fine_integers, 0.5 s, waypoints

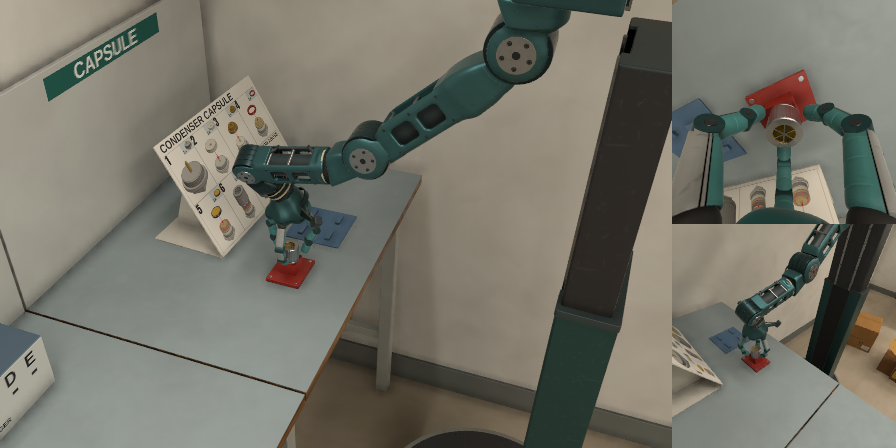R 518 -12 66, 0 0 -100, 79 61 0, 51, tips 0 -34 153, 30 17 152, -29 17 152. Base. Camera -87 1129 1056, 32 -75 -58, -92 -40 0
51764,-1218,6600,-13790,-28185,-22,5147,0,-3396,15266,2990,1726,15238,-2912,1681,15223,0,0,0

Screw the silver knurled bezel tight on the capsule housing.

51698,-1178,6608,3177,-31249,-86,5161,0,-3465,15236,3009,1720,15209,-2954,1696,15214,-15,0,0
